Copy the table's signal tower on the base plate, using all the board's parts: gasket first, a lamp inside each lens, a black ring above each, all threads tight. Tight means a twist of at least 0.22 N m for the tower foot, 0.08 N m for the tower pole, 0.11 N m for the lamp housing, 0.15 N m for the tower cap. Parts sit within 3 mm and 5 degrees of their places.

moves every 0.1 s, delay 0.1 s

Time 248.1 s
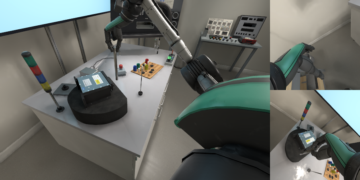C540 R480549384500600500410500544004t514536624i524557625m506555625r490543556l478542551e555550336 L377615260500600499598500478096t515512623i521394624m504394625r487393622l472396602e424598180 E458538

B513506498
B516508497
B519510497
B522512496
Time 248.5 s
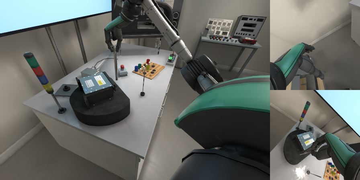C540 R480549384500600500410500544004t514536624i524557625m506555625r490543556l478542551e556550335 L377615260501600499598499478096t515512623i521394624m504394625r487393622l472396602e425598179 E458538

B525513495
B528514494
B531516494
B534518494
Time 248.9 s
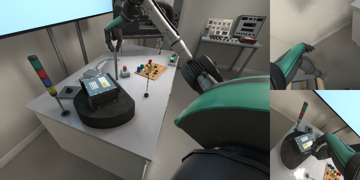C540 R480549384500600500410500544004t514536624i524557625m506555625r490543556l478542551e556550336 L377615260501600499598499478096t515512623i521394624m504394625r487393622l472396602e425598180 E458538

Rt501509497 B536519493
B538519493
B540520492
B542521492
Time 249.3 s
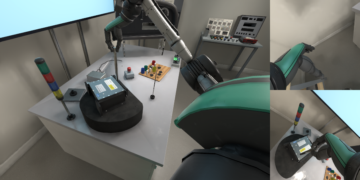C540 R480549384500600500410500544004t515536624i524557625m506554625r490543556l478542551e556550336 L377615260501600499598499478096t515512623i521394624m504394625r487393622l472396602e425598180 E458538

B543522492
B544523492
B546524491
B547524491
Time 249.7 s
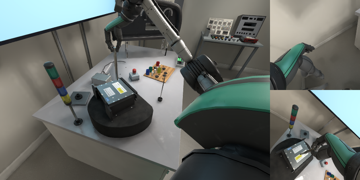C540 R480549384500600500410500544004t515536624i524557625m506554625r490543556l478542551e556550336 L377615260501600499598499478096t515512623i521394624m504394625r487393622l472396602e425598179 E458538

B547524491
B547524491
B548524491
B548524491
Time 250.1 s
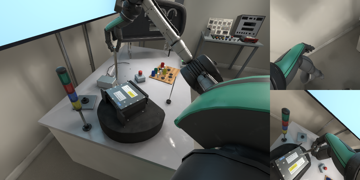C540 R480549384500600500410500544004t515536624i524557625m506554625r490543556l478542551e556550336 L377615260501600499598499478096t515512623i521394624m504394625r487393622l472396602e425598179 E458538

B547524491
B546524491
B546524492
B545523492
